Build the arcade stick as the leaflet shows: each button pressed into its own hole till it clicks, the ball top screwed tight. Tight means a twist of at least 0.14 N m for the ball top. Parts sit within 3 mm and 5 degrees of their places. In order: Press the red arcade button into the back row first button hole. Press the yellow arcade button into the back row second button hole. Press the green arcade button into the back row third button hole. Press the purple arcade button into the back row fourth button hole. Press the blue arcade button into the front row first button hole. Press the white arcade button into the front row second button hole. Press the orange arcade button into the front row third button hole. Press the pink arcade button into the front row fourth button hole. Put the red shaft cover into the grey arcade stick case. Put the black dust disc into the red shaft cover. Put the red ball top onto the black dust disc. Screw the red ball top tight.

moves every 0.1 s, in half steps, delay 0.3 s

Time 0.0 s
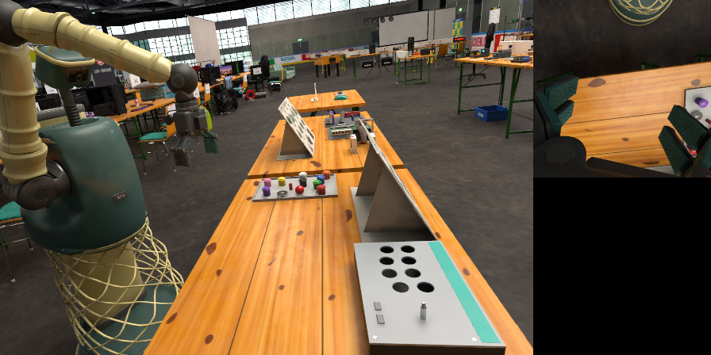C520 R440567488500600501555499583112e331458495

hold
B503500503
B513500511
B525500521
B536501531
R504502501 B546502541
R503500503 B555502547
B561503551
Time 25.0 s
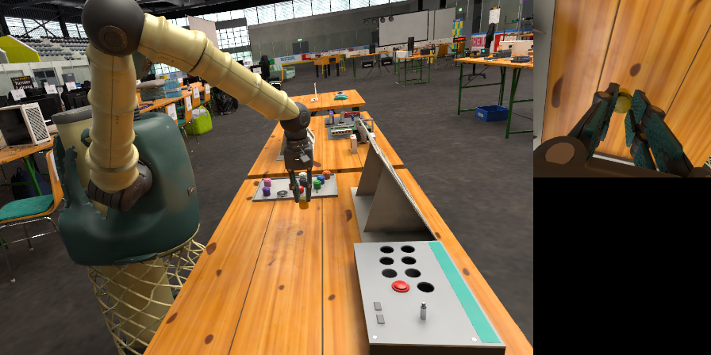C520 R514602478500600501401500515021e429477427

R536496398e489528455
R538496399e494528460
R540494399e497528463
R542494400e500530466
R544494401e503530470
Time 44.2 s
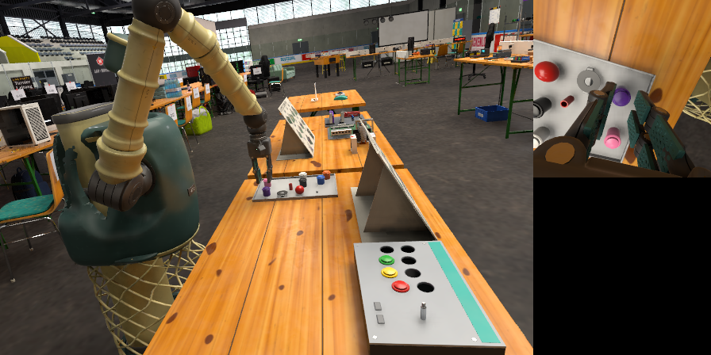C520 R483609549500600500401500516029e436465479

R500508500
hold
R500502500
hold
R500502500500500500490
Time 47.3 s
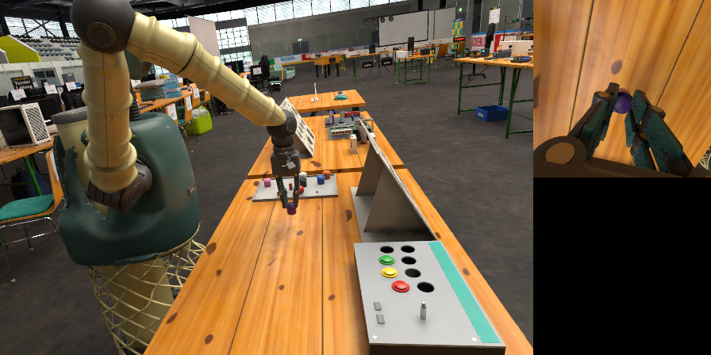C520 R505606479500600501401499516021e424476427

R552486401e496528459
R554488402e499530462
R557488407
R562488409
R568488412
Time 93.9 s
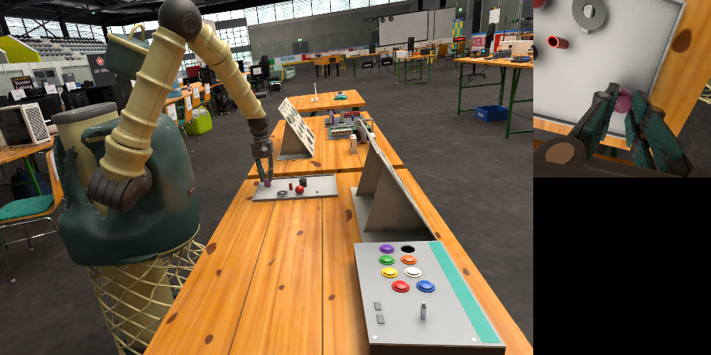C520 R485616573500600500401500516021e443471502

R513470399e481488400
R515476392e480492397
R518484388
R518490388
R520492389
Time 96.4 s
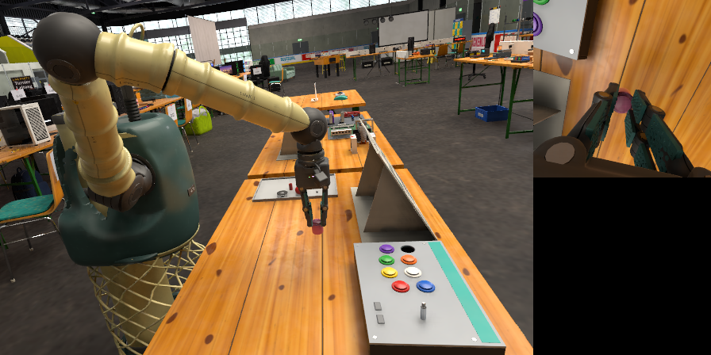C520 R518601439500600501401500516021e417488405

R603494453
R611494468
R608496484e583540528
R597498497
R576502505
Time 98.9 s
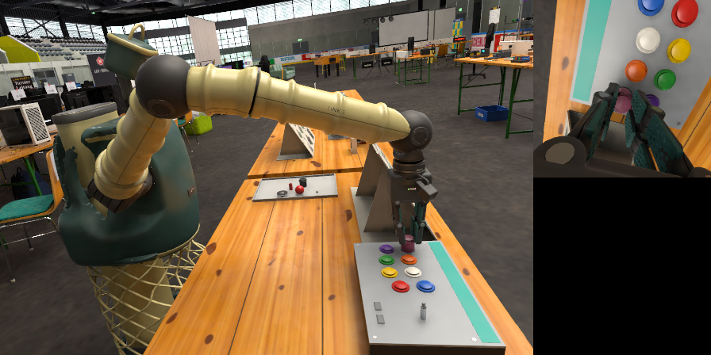C520 R566606415500600500401500516021e452509411

R499512502
R499508502
R499502502
R499498502
hold
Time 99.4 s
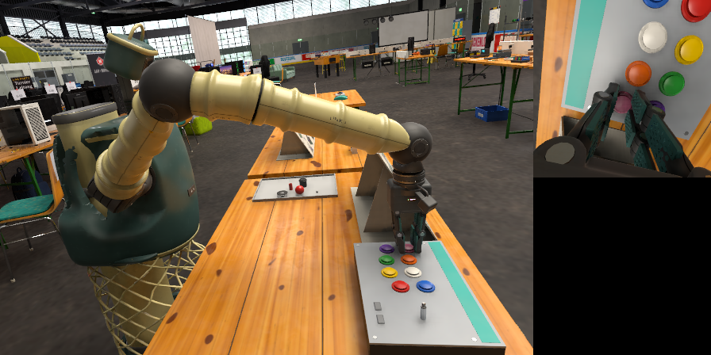C520 R566612415500600500401500516021e453511411

hold
hold
R499498502500500500515
R499498502500500500508
hold
hold
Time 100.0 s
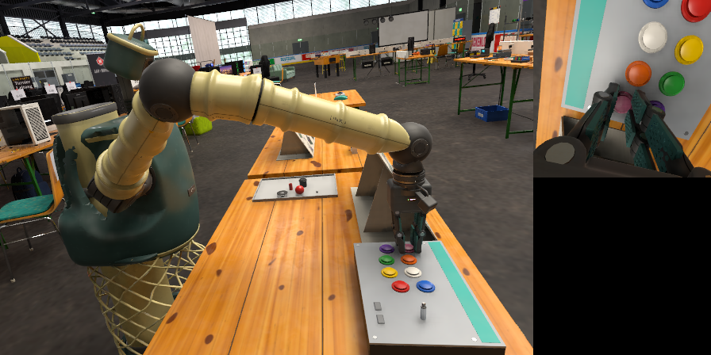C520 R566612415500600500401500516021e453511411

R498496499
R494478500
R483462501
R454464500e454472479
R425476499500498500500e433468466
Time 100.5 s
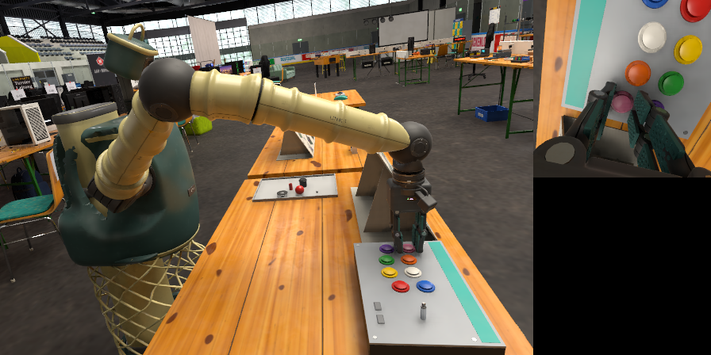C520 R566611415500600500401500516029e453510411

R404490505500496500500e421464465
R398498516e420464468
R397500533499498502500
R403500547499496502500
R413502563
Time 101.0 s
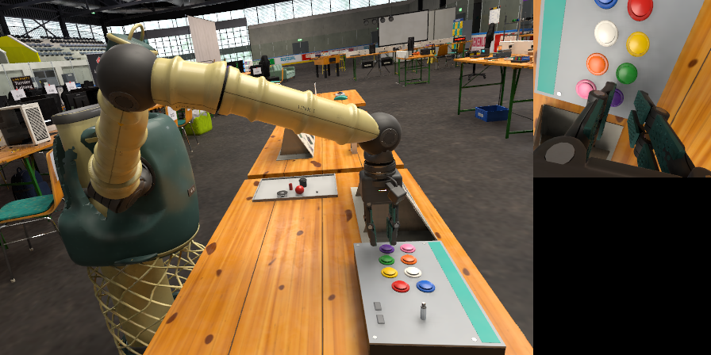C520 R551605416501600500401501515029e439503405

R420502573501498503500
R432502583501496503500e471472512
R440502590e483472520
R448502597499498502500e495470530
R455500601499496502500
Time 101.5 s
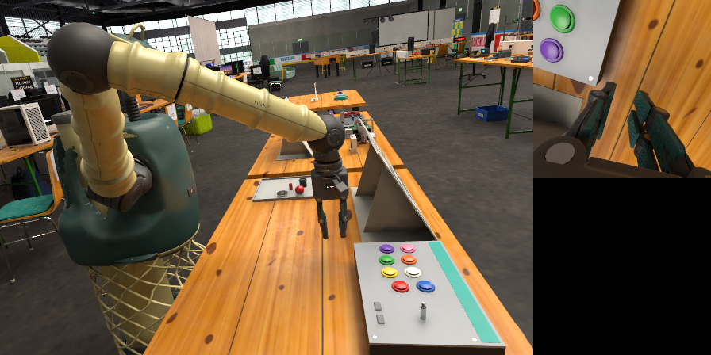C520 R525605432501600500401501512029e422492403

R463502604
R469502604502498501500
R475502607502498501500
R476502608502496501500e529478553
R480502609e531482554
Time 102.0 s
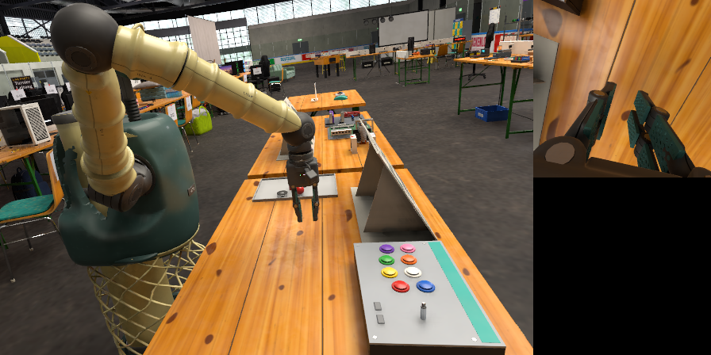C520 R513605458500600499400500509029e421484412

R485502608502496501500e533482561
R486502611e535484568
R490502612502498501500e537486568
R492502611502498501500e538488571
R495502610502496501500e538490573
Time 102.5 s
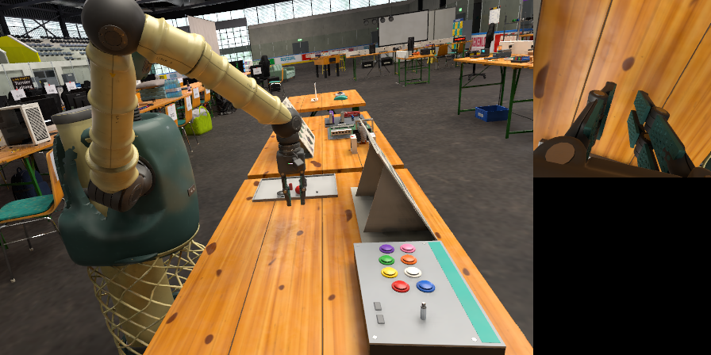C520 R508606487500600499400500506029e429477428

R497502610e537494575
R497502610502498501500e537496575
R499502611502496501500e537498577
R501502609e534502578
R505502611501496498500e532506579
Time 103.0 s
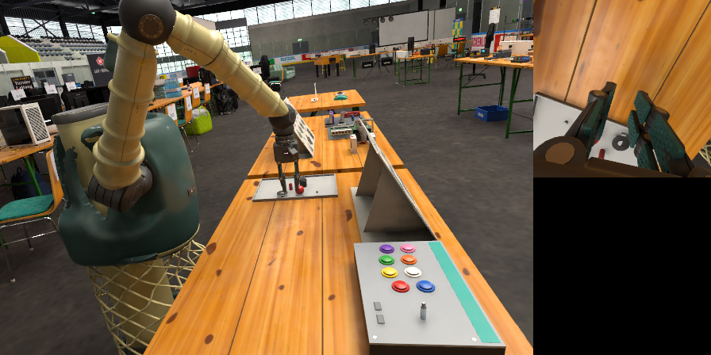C520 R506606514500600499400500504029e438473449

R503502610
R503504597502498501500
R501506582502496501500
R501514557
R502518534
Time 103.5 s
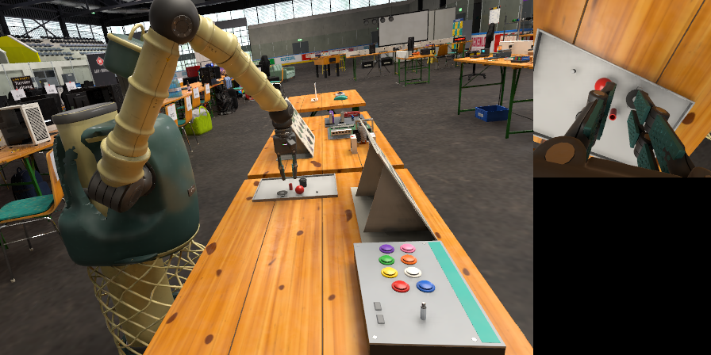C520 R507606543500600499400500501029e447474471

R502514515502498501500
hold
hold
hold
R500518500
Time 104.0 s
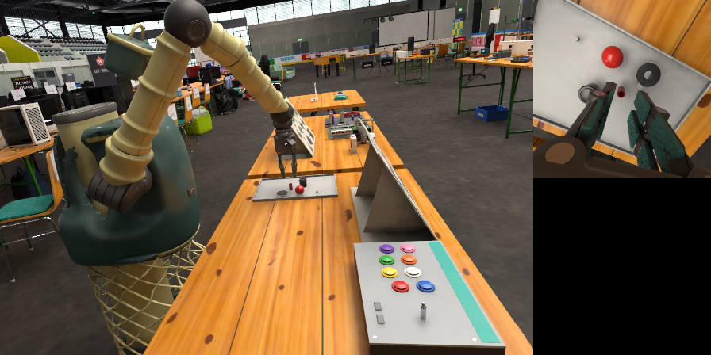C520 R507610557500600499400500499029e452476481

R503538499
R503548499
R500542500
R498530499
R500518500
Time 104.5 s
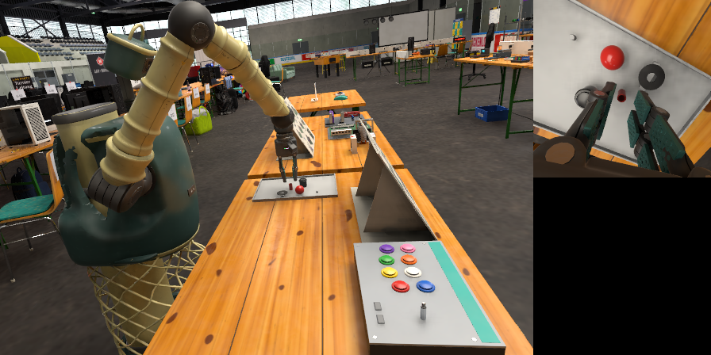C520 R508615556500600500400500499029e454478483

R500508500
hold
hold
R500498500501500498471
hold
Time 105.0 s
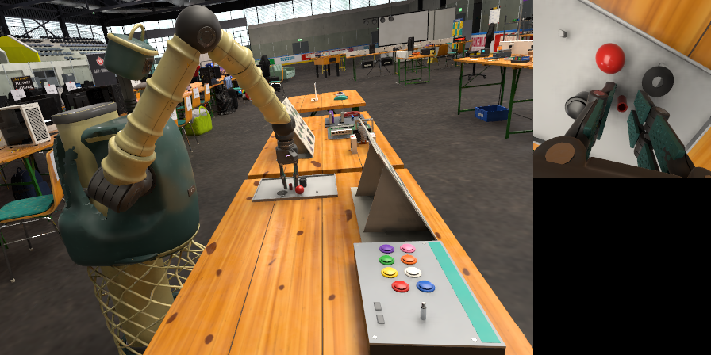C520 R508621556500600500400500499029e457480486

hold
R500500500
hold
hold
R500498500
R501482498
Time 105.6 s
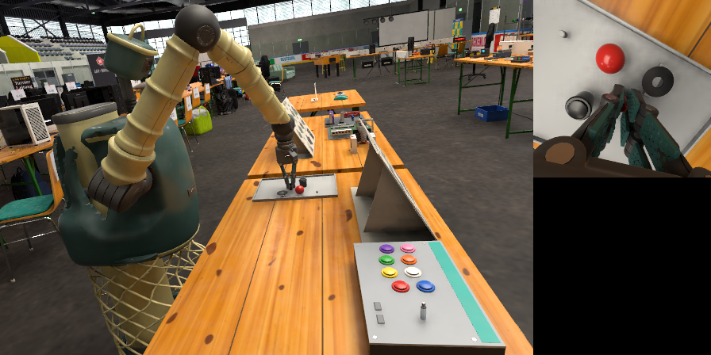C520 R508621556500600500400500499008e457480486

R500462494500502500500
R503450471500504500500
R505450443
R510462415499502502500e476488417
R513478399499502502500e481496412
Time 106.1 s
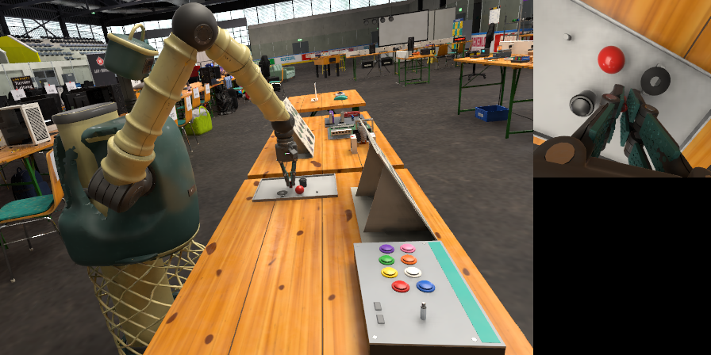C520 R508617556501600500400501499008e455478484

R515490392e478500416
R515492393498502499500e475502421
R515492392498504499500
R515492392
R515492392498502499500
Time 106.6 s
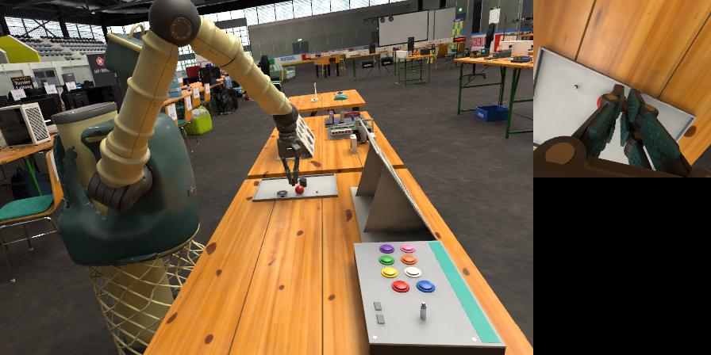C520 R510609536500600501400500501008e448475463

R517490392498502499500
R519490393498504499500
R522492391e472516428
R523492394497502501500
R524490392497502501500
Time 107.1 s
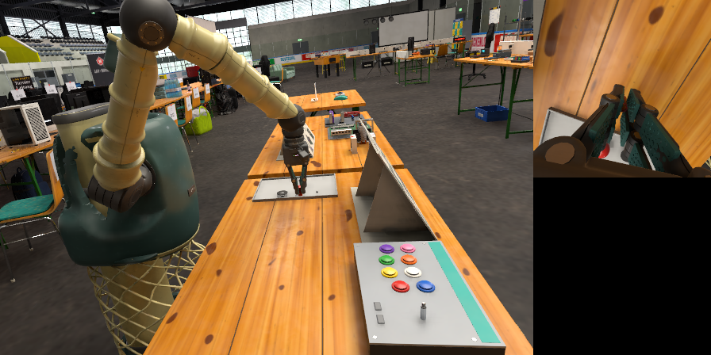C520 R514606503500600501400500504008e439477441

R524490392498502499500
R524490392498504499500
R525490395e474526444
R527490395498502499500e476528444
R527492393
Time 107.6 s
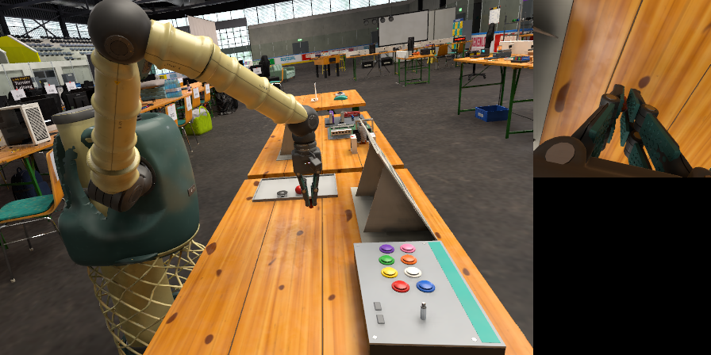C520 R519604474500600500400500506008e431482423

R529490394500502500500
R531490394498504499500
R533490395
R533490395498502499500e494530465
R533490395e496532465
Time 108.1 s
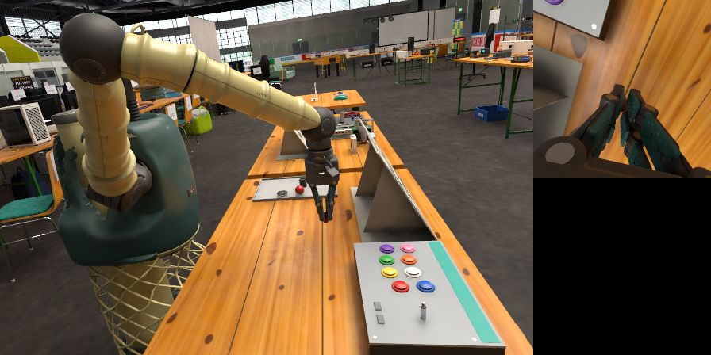C520 R526602445500600501400500508008e425489408

R533492395498502499500e501530471
R533492395498504499500e505528477
R536490398e510528480
R538490399498502499500e516530482
R541490397498502499500
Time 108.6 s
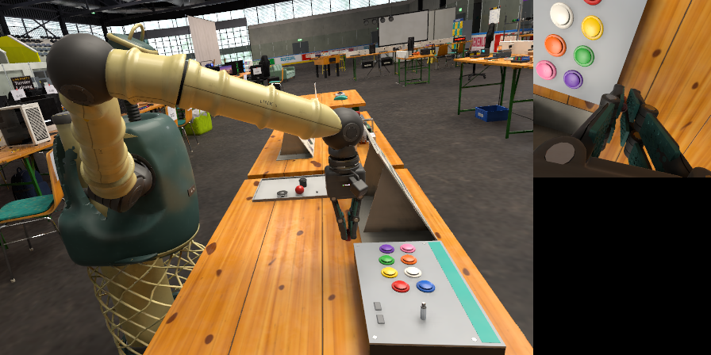C520 R533600419500600501401500510008e423498399

R541490397498504499500
R540490399
R538490401499502497500
R534494412499502497500
R530498426498502499500e533536496
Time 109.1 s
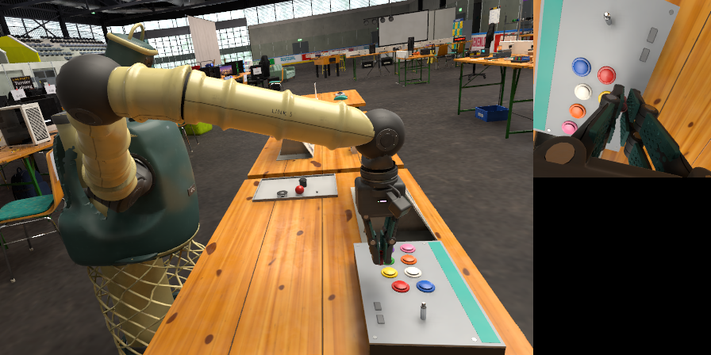C520 R542598390499600501401499513008e428506394

R523504448498502499500
R514510469498502499500
R509506486
hold
hold
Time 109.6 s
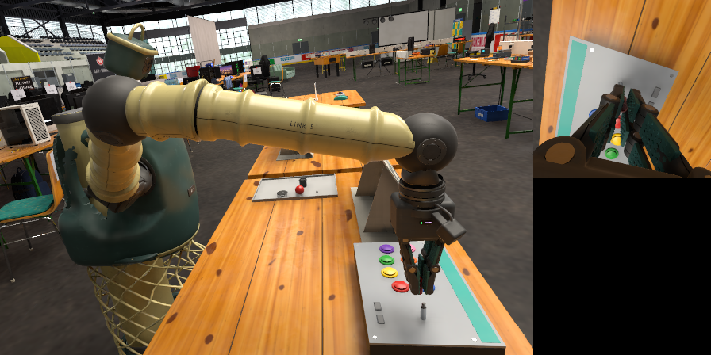C520 R551597365500600501401499515008e436515392

hold
R499500502
R497504503
R497508503
R497510503
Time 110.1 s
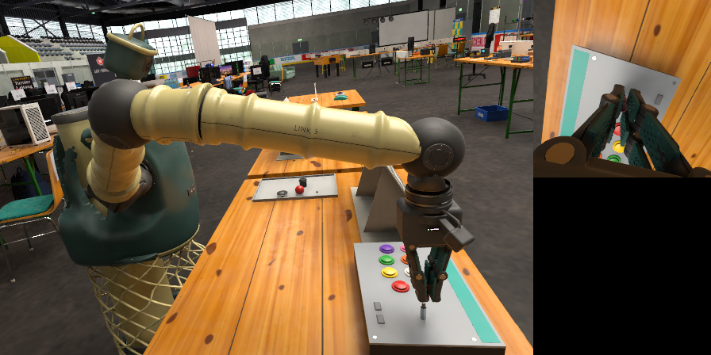C520 R552598363500600500401500516008e437516392

R499510502
R499510502
R499510502
R499510502
R501508503
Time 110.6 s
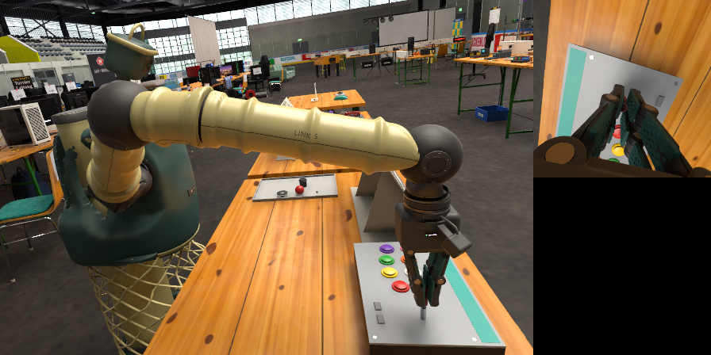C520 R551601363500600500401500516008e437517392

R501510503
R499514502
R502500501
R499494502
hold
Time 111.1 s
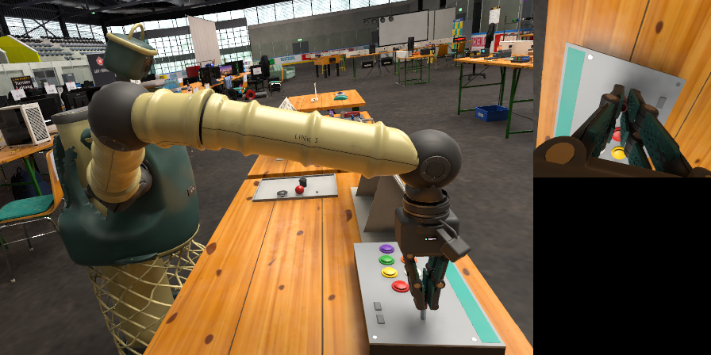C520 R551603363500600499401501516008e437517392

R499496502
hold
hold
hold
hold
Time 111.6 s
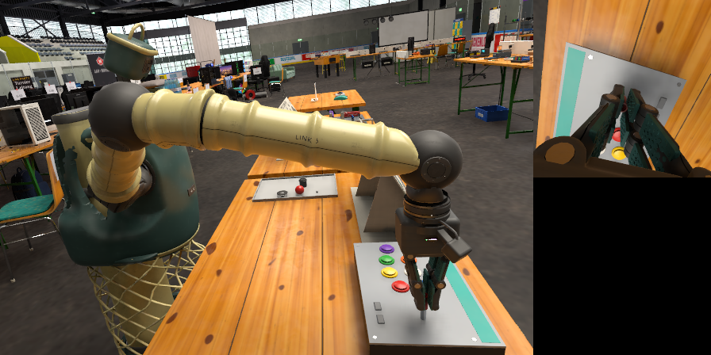C520 R551603363500600500401500516008e437517392

R499496502
hold
R502500501
R504502501
hold
R501498504
hold
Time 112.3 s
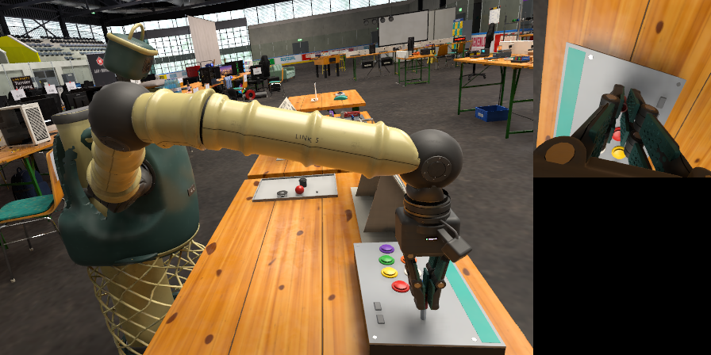C520 R551603363500600500401500516008e438518392

R498500506
hold
R496498505
R495498503
hold
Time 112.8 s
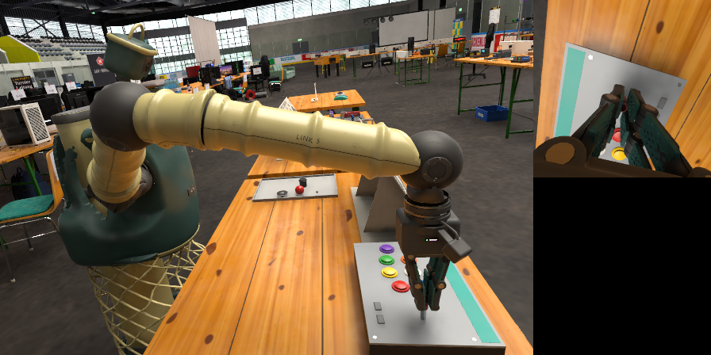C520 R551603363500600499401500516008e438517392

R496500501
hold
R498500499
R501500498
hold
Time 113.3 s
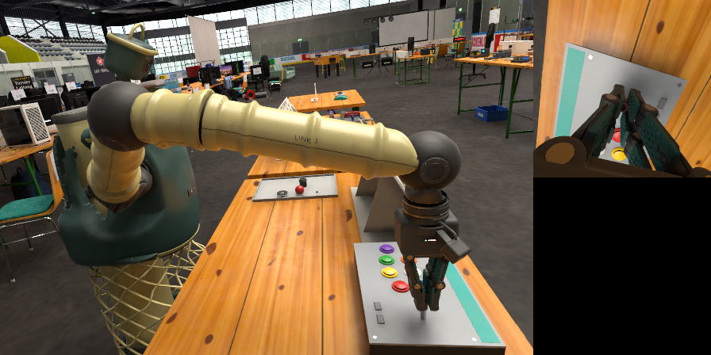C520 R551603363501600499401501516008e437517392

R502500501
R504500501
R501502503
R499506504
R497508503
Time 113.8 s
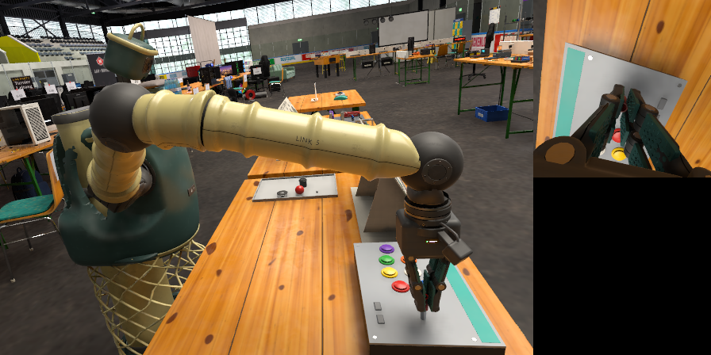C520 R551603363500600500401500516008e438518392

R497508501
R499510502
R499510502
R499510502
R499510502
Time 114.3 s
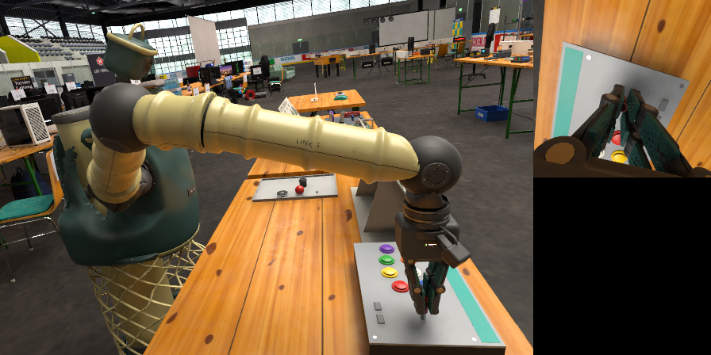C520 R551605363500600500401500516008e438518392

R499510502
R499510502
R499506502
R499502502
hold
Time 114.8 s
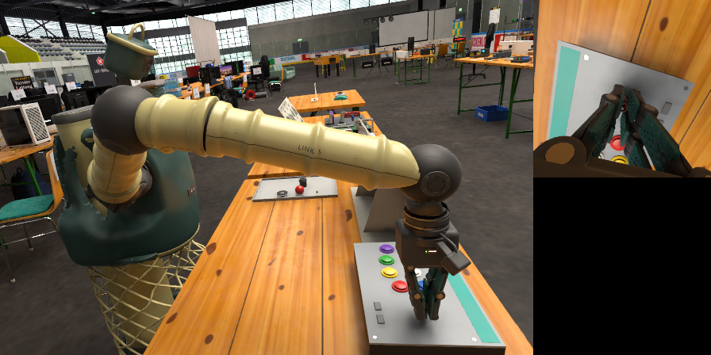C520 R551608363500600500401500516008e438519392

hold
R499500502500500500540
R499500502500500500540
R499500502500500500540
R499498502500502500527
hold
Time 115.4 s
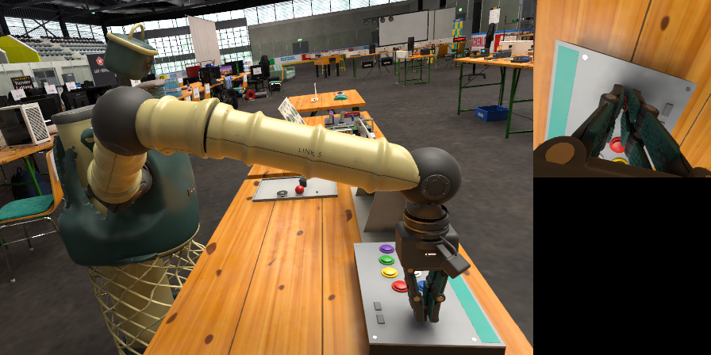C520 R551609363500600500401500516009e438519391

R500498500500500500500
R499494502
R498474506
R495458517
R484460545500498500500
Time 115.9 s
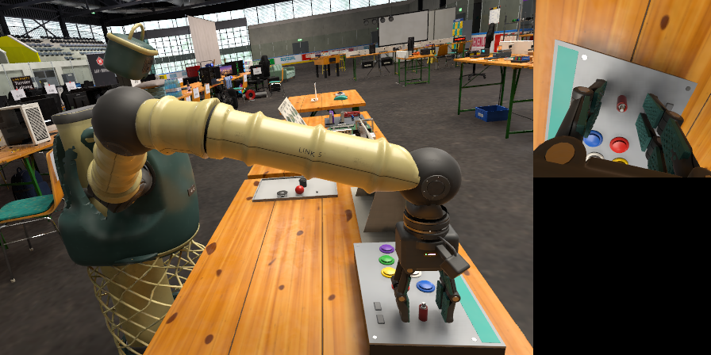C520 R551609363500600500401500516053e438519391

R473474573e466464502
R467488592500496500500
R464496602500496500500
R464500608500496500500
R466502609
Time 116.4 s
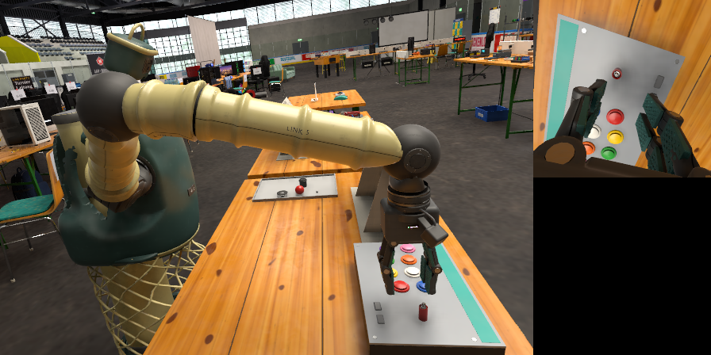C520 R548602372500600500401500515053e433513393

R464504608501496503500e483470514
R464504606501496503500e485472514
R464504606e488470519
R464502608502496501500
R466502607
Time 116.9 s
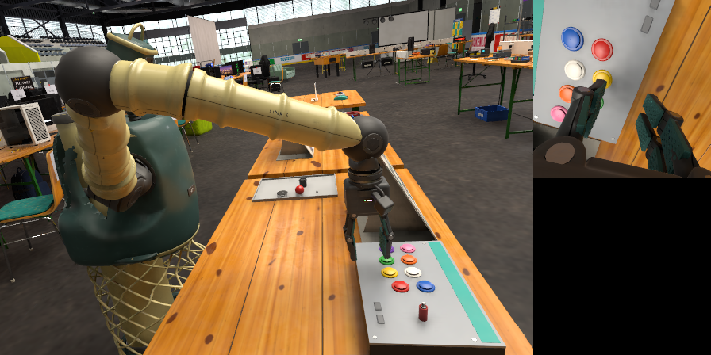C520 R538602403500600499401500511053e426502396

R464504606502496501500
R464504606
R466502607502496501500e506474533
R466504607e510476535
R466504607500496500500e511474539
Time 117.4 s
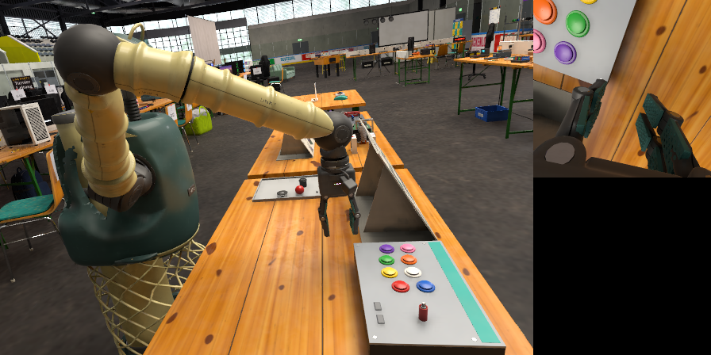C520 R529603432500600499400501509053e424493404

R464504606
R466502607502498501500
R468504607502496501500
R470506608
R470504608502496501500e525482554
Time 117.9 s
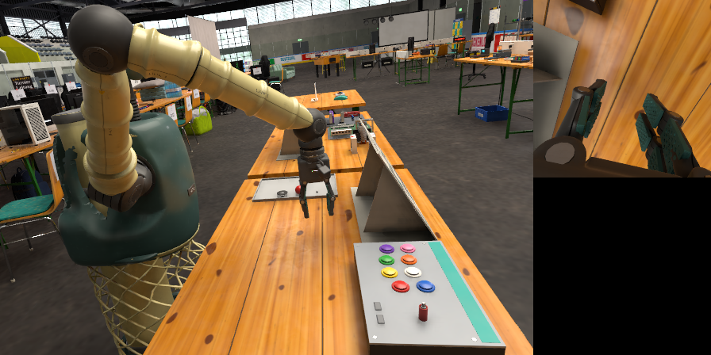C520 R521604458501600499400501506053e427485415

R472502609e526484552
R471504606502496501500
R470506608
R470504608502496501500
R472504609502496501500
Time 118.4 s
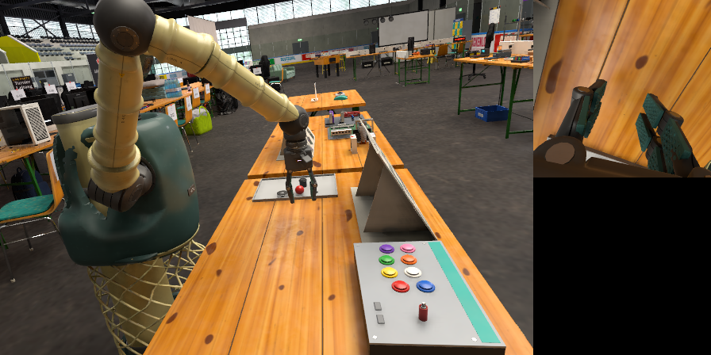C520 R513605490501600499400501503053e433478431

R470504608
R471504611502496501500e524492570
R472504609e524496570
R473506605502496501500e521496572
R474506595e519498567
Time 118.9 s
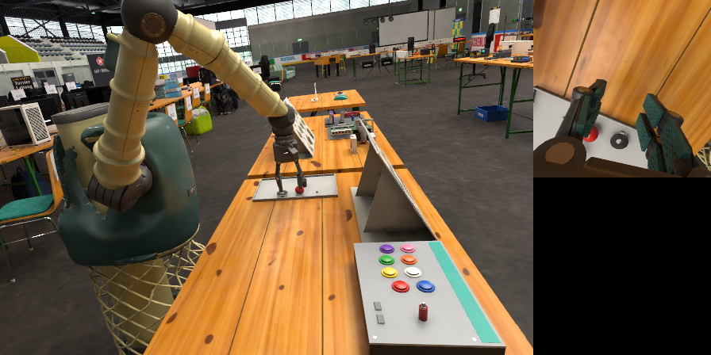C520 R506606516500600499400500500053e439473451

R479508579502496501500
R486514552
R493518529502498501500
R498512512
hold
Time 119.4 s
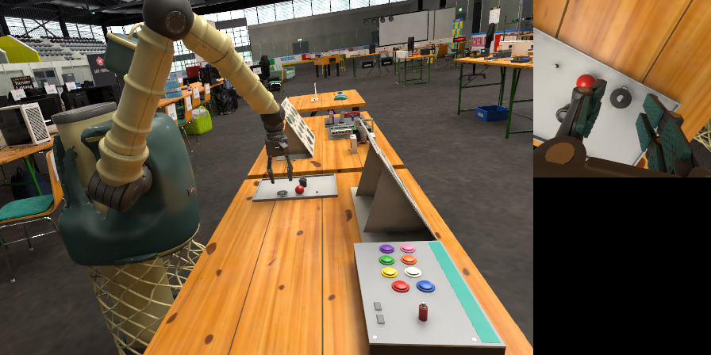C520 R499608543500600499400500496053e444471470

hold
hold
hold
R502520501
R501542503
